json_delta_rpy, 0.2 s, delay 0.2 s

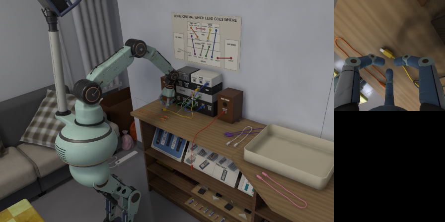R 553 6 46, -8 23 -97, 30 -92 -24, 23, tips 0 -19 132, 16 10 132, -17 10 132. Base. Camera -704 -1300 923, 62 64 -45, 69 -72 -7

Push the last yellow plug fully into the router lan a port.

{}
